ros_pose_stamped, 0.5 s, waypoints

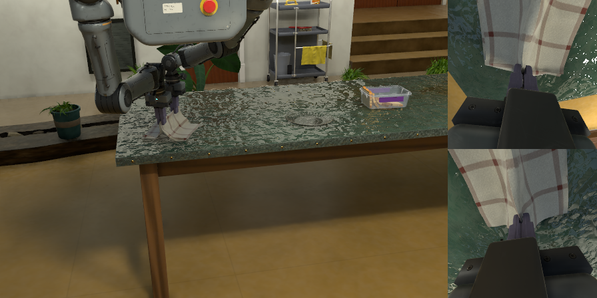R 567 -23 74, -4 1 -100, 49 87 -1, 4. L 442 46 74, 11 -7 -99, -49 -87 0, 7. Base. Camera -1303 193 679, 90 -21 -39, -23 -97 -3
right_pose: {position: {x: 0.5666, y: -0.0226, z: 0.0738}, orientation: {x: -0.251, y: -0.968, z: -0.002, w: 0.019}}
right_gripper: {position: 0.0042}
left_pose: {position: {x: 0.4418, y: 0.0459, z: 0.0742}, orientation: {x: 0.966, y: -0.251, z: 0.063, w: 0.017}}
left_gripper: {position: 0.0066}
base: {forward: 0.0000, left: 0.0000, turn_left: 0.000}

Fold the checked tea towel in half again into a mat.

right_pose: {position: {x: 0.6075, y: -0.0337, z: 0.1315}, orientation: {x: -0.394, y: -0.919, z: -0.009, w: 0.015}}
right_gripper: {position: 0.0059}
left_pose: {position: {x: 0.5100, y: 0.0685, z: 0.1309}, orientation: {x: 0.918, y: -0.392, z: 0.058, w: 0.024}}
left_gripper: {position: 0.0055}
